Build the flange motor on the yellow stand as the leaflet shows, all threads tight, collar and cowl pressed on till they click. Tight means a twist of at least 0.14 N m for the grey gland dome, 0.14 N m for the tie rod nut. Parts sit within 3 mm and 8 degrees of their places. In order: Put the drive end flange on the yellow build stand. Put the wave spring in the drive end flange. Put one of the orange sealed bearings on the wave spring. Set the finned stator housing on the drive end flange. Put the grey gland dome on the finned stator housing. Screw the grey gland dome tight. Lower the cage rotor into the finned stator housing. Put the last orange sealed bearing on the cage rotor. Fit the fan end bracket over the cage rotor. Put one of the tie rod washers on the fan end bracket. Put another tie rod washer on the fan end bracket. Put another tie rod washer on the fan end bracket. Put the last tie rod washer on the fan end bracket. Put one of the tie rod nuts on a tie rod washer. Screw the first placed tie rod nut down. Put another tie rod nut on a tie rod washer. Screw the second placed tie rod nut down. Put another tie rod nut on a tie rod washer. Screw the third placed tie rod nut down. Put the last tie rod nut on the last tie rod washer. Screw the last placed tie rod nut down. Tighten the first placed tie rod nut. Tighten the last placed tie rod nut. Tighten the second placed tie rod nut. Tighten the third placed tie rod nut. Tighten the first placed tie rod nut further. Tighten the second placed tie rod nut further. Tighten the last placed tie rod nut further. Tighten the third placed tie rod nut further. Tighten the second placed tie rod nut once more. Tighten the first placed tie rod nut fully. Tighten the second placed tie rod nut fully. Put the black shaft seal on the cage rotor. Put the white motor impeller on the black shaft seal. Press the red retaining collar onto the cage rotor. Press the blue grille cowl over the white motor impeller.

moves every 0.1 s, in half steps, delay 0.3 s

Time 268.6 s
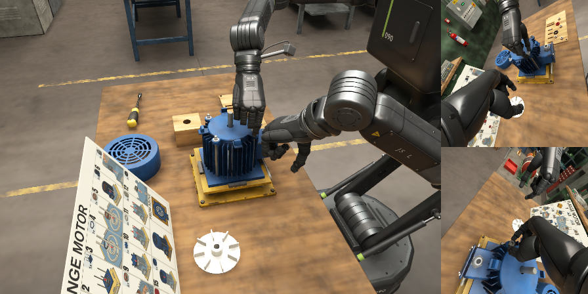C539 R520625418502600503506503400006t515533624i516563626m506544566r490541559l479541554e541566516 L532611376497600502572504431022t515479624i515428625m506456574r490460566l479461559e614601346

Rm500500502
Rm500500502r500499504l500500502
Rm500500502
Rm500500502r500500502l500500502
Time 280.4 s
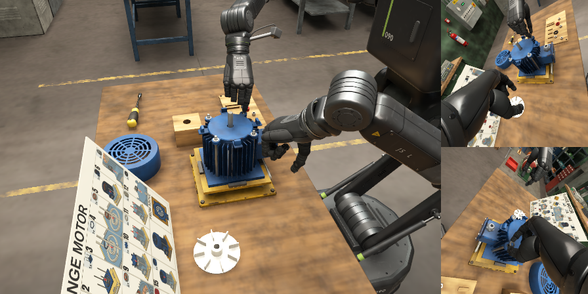C539 R515623442502600503506503400003t515533624i516559625m507544567r490542559l478540554e542565538 L532611376497600502572504431022t515479624i515428625m506456574r490460566l479461559e614600346

R503506501
R504512500
R504510500
hold
R502498503
hold
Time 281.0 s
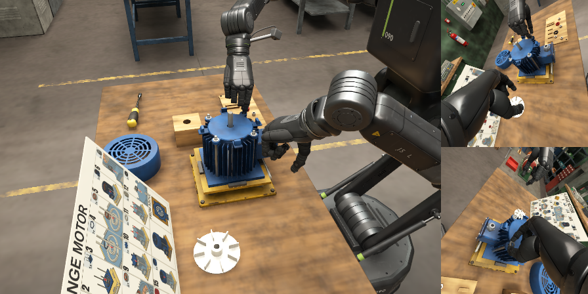C539 R515625442503600503506503400003t515533624i516559625m507544567r490542559l478540554e542566538 L532611376497600502572504431022t515479624i515428625m506456574r490460566l479461559e614600346

hold
hold
R502496503
R502494503
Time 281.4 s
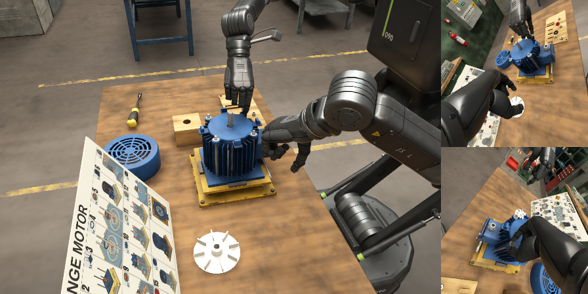C539 R516625442502600503506503400003t515533624i516559625m507544567r490542559l478540554e542566538 L532611376497600502572504431022t515479624i515428625m506456574r490460566l479461559e614600346

R500494504
hold
hold
hold
